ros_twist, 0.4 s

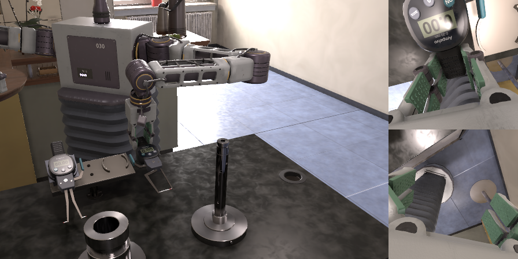R 481 -153 298, 0 0 -100, 0 -100 0, 112. L 358 311 147, -14 -13 -98, 71 -71 -1, 34. Camera 1292 804 689, -85 -29 -43, -32 95 1

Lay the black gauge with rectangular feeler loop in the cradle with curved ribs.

right_twist: {linear: {x: 0.000, y: 0.000, z: -0.001}, angular: {x: 0.00, y: 0.00, z: 0.00}}
right_gripper: {position: 0.112}
left_twist: {linear: {x: 0.040, y: -0.117, z: 0.004}, angular: {x: 0.00, y: 0.00, z: 0.00}}
left_gripper: {position: 0.000}
